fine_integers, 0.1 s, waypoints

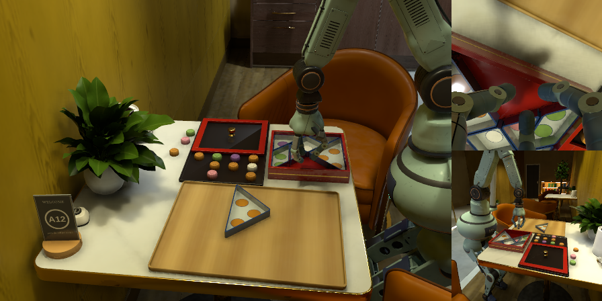R 289 30 832, -3 -6 -100, 100 4 -3, 28, tips 0 -22 146, 19 11 146, -19 11 146. Base. Camera 153 1219 1538, 26 -82 -50, -96 -29 -2
28927,2997,83158,21655,22454,-949,2782,0,-2199,14648,1921,1108,14629,-1866,1080,14630,0,0,0

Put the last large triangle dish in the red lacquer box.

29793,4581,83162,23880,20119,-807,2893,0,-2323,14631,1935,1107,14625,-1870,1093,14633,13,4,2
